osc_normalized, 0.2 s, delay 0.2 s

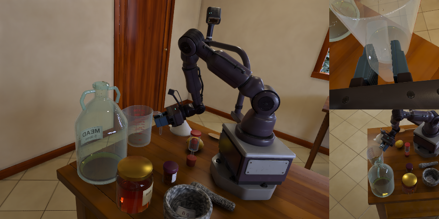R 315 -206 120, 92 2 -40, 2 -100 0, 22. Camera 407 630 532, -13 -91 -39, -99 10 9

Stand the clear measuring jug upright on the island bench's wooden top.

[0.001, 0.006, -0.031, -0.003, 0.000, -0.002, 1.00]
